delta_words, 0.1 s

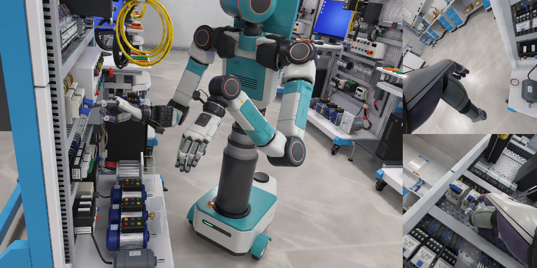R -275 408 922, -79 44 -42, -39 -90 -21, 0, tips 33 78 94, 29 109 116, 5 29 74, -8 26 69, -19 28 64. L 21 438 796, 0 100 0, 56 0 83, 93, tips 15 10 122, 21 -103 119, 4 -105 123, -13 -106 119, -28 -102 98. Camera 1014, 5 41 91, 99 -11 0

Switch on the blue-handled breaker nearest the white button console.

R up 10 tipaway 0t500500500i500502500m500500500r500500500l501500500
